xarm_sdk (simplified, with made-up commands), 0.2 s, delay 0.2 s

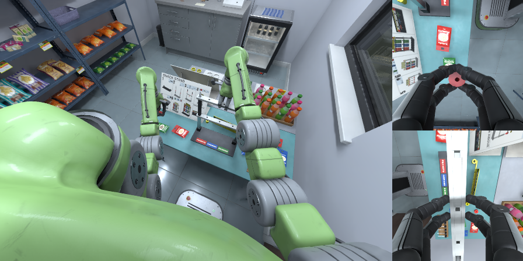R 607 84 375, 0 0 -100, 100 1 0, 26, tips 19 -21 146, 18 22 146, -18 21 146, -18 -21 146. L 455 421 301, 0 1 -100, -100 0 0, 0, tips 19 1 146, 18 -6 146, -18 -7 145, -18 7 147. Base. Camera 96 30 916, 47 20 -86, 40 -92 0
right.set_servo_cartesian([607.1, 83.5, 375.4, 179.7, 0.1, 90.5])
right.set_gripper_position(178)
right.move_thumb(18.7, -20.8, 146.1)
right.move_index(18.4, 21.6, 146.2)
right.move_middle(-18.4, 21.1, 146.3)
right.move_ring(-18.4, -21.4, 146.3)
left.set_servo_cartesian([455.4, 420.7, 300.7, -179.9, 0.3, -90.0])
left.set_gripper_position(0)
left.move_thumb(19.4, 1.2, 145.7)
left.move_index(18.4, -5.7, 146.5)
left.move_middle(-18.4, -7.0, 145.2)
left.move_ring(-18.4, 7.5, 146.7)
base.move(0.0, 0.0, 0.0)

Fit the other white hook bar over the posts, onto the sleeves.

right.set_servo_cartesian([607.3, 83.6, 374.9, 179.7, 0.1, 90.5])
right.set_gripper_position(270)
right.move_thumb(18.7, -27.8, 146.1)
right.move_index(18.4, 27.6, 146.2)
right.move_middle(-18.4, 28.1, 146.3)
right.move_ring(-18.4, -28.4, 146.3)
left.set_servo_cartesian([455.7, 420.8, 300.7, -179.9, 0.3, -90.0])
left.move_thumb(18.7, -3.1, 143.6)
left.move_index(18.4, 4.5, 141.8)
left.move_middle(-18.4, -0.3, 142.2)
left.move_ring(-18.4, -3.1, 142.0)
base.move(-0.1, 0.1, 0.0)
